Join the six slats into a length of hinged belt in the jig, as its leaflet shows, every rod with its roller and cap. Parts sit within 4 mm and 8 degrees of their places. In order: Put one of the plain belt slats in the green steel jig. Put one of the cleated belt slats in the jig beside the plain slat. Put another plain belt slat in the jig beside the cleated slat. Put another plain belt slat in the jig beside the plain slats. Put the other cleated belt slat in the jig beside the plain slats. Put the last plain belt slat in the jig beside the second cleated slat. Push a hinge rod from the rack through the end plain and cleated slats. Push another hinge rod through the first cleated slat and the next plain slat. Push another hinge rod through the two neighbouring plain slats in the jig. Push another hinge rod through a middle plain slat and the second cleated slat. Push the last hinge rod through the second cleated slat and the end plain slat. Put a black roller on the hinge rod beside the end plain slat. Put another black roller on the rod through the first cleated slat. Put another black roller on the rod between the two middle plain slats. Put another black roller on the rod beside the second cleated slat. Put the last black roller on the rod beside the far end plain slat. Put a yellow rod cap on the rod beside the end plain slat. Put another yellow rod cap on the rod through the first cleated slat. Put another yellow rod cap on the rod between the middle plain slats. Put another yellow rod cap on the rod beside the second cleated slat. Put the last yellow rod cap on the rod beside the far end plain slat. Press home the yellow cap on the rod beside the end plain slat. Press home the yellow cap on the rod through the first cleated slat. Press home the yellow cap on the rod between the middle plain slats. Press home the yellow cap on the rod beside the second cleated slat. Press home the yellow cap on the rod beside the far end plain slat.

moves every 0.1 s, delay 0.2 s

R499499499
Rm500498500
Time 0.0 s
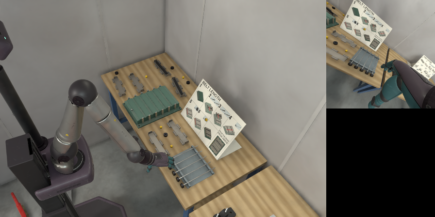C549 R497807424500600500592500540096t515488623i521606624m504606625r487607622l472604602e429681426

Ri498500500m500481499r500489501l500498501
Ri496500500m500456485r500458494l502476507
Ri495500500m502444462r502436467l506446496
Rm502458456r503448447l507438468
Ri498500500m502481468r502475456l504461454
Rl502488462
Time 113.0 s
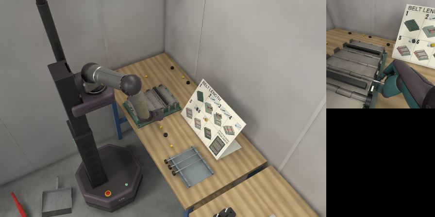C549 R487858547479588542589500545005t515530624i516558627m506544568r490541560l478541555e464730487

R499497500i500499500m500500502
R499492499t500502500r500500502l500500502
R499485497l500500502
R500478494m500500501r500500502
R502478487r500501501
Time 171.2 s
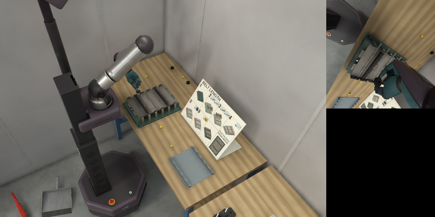C549 R458828579555539426508586551012t515528624i515566626m507544568r490541560l479540555e477722553

R465530539477488500500e469557573
R476545526478489500500e471562561
R484555515480489500500e473565550
R491557506482491500500e477561538
R495553502485492500500e480555528
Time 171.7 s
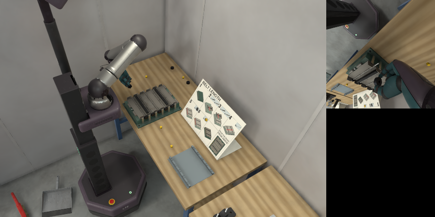C549 R443839597567514427501598520012t515528624i515566626m507544568r490541560l479540555e466744588

R497541500489494500500
R498530499492495500500
R499517499
hold
R500502500
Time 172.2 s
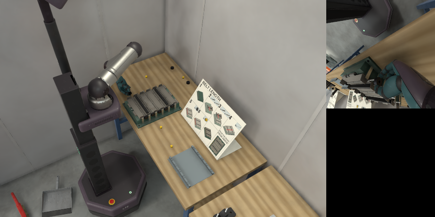C549 R442857599574500432501600501012t515528624i515566626m507544568r490541560l479540555e458766600

hold
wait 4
Rt501505499l500500499
hold
hold
hold
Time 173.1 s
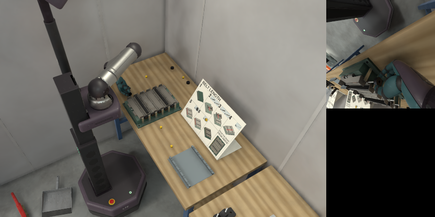C549 R442858599574500433500600500012t515528624i515566626m507544568r490541560l478540554e457768601

hold
R500500497
hold
hold
R500499498
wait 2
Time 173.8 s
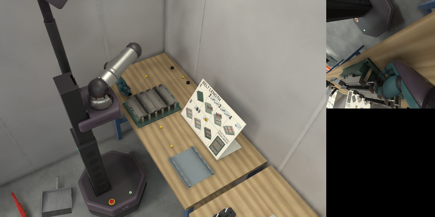C549 R442859599574500433500600500012t515528624i515566626m507544568r490541560l478540554e457768601

R500499497
R501499495501501501500
R502499492
R503499491502501501500
R503500491
R502499493
hold
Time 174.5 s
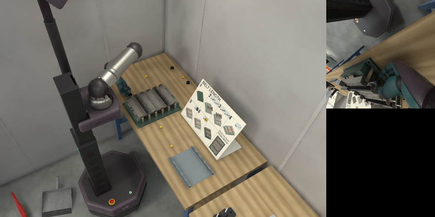C549 R443859597573501432499600501012t515528624i515566626m507544568r490541560l478540554e458767600

R501498497
R502499495
R503499493
R504499491
R505499489e506499496
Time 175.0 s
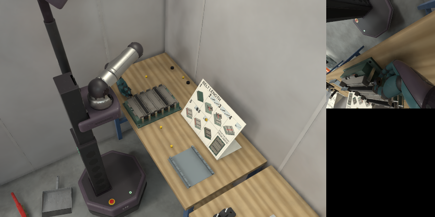C549 R443858595573502432499600502012t515528624i515566626m507544568r490541560l478540554e459766599

R505500490e508501495
R504500491
hold
hold
R500500498
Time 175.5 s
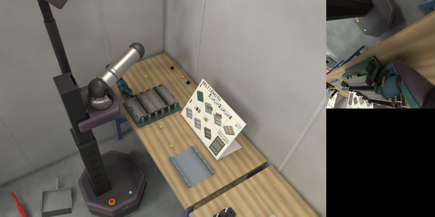C549 R445858592573502432499600502012t515528624i515566626m507544568r490541560l478540554e462765598

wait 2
R500499498
hold
R500498499
R499498499
R499498500
R498498502
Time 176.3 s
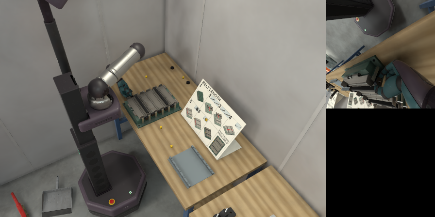C549 R446858591573502432499600502012t515528624i515566626m507544568r490541560l478540554e462765597

R497499503
R497499504
R497499503
R498499502
hold
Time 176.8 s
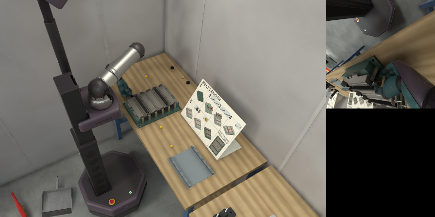C549 R445858592573502432499600502012t515528624i515566626m507544568r490541560l478540554e462765598

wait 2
R499500499
R499501500
R498501501
R499501501
hold
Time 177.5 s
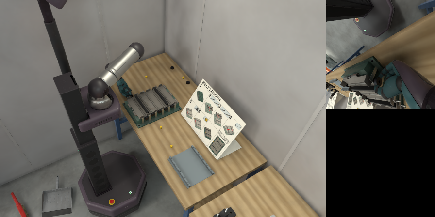C549 R444858593573502432499600502012t515528624i515566626m507544568r490541560l478540554e461765598

hold
R500499498
R501499497
R502499494
R504499492
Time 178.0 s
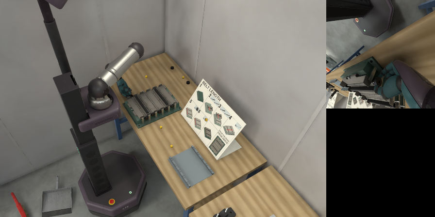C549 R444858594573502432499600502012t515528624i515566626m507544568r490541560l478540554e460766599

R504499492
R503500493
hold
hold
hold
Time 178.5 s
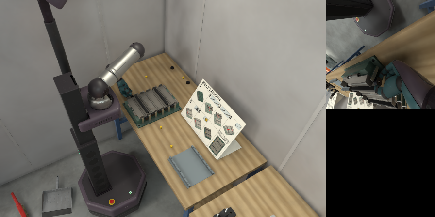C549 R446858592573502432499600502012t515528624i515566626m507544568r490541560l478540554e462765598

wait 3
R499501499
R499501500
R498501502
R497500503t502507499i500497499
R496500504
R497500504
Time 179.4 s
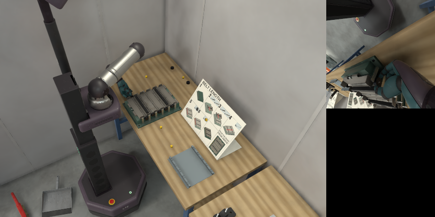C549 R446859592573502432499600502012t515527625i516565625m507544567r490541560l478540554e462765598

hold
R498500501
hold
hold
hold
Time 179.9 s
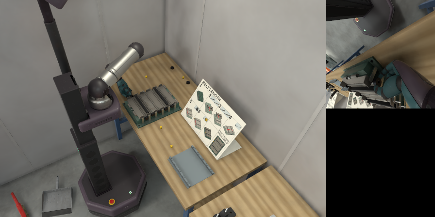C549 R445859593573502432499600502013t516526625i515565625m507544567r490541560l478540554e460765599

R499499500
hold
hold
R499498499t499507498
hold
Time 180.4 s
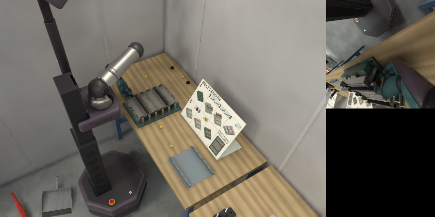C549 R444859594573502432499600502012t516527625i515565625m507544567r490541560l478540554e460765599

R500498497
R502499495
R504499493e505503497
R504500492
R503500493
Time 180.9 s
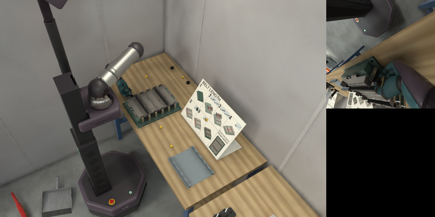C549 R445858593573502432499600502011t515528624i515567625m507544567r490541560l478540554e460765599

Rt501505499i501494499
hold
hold
R500499498
hold
hold
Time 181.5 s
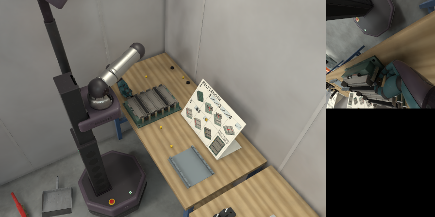C549 R446858591573502432499600502012t515528624i515566625m507544567r490541560l478540554e462765597

R500498499
R499498500
R498498502
R497499503
R497499504
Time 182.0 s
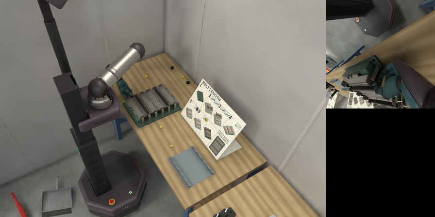C549 R446858591573502432499600502012t515528624i515566626m507544567r490541560l478540554e462765597

R497499503
R498499502
R498499501
hold
hold
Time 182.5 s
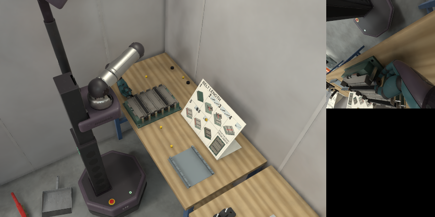C549 R445858593573502432499600502012t515528624i515566626m507544567r490541560l478540554e461765598

hold
R500501499
R499502500
hold
hold
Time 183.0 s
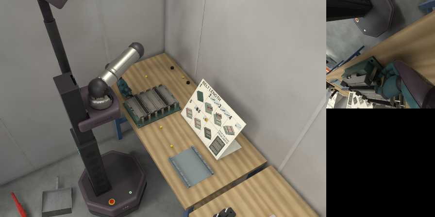C549 R444858593573502432499600502012t515528624i515566626m507544567r490541560l478540554e461765598

R500499499
R501499498
R502499495
R503499493
R504499492
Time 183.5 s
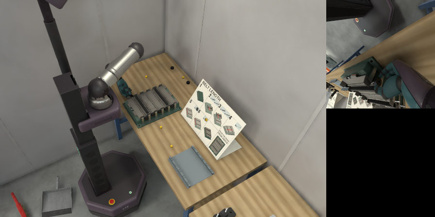C549 R444858594573502432499600502012t515528624i515566626m507544567r490541560l478540554e461766598

R503499493
R502500495
hold
hold
hold
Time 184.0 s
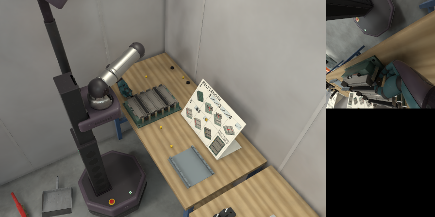C549 R446858591573502432499600502012t515528624i515566626m507544567r490541560l478540554e462765598

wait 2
R500501499
hold
R499501500
R498500502
R497500503i500497499
R496500504
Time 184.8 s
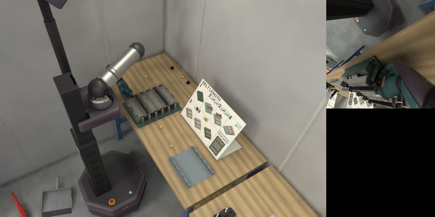C549 R446859592573502432499600502012t515527625i516565625m507544567r490541560l478540554e462765598

R497500503
R498500502
R498500501
R499500500
hold
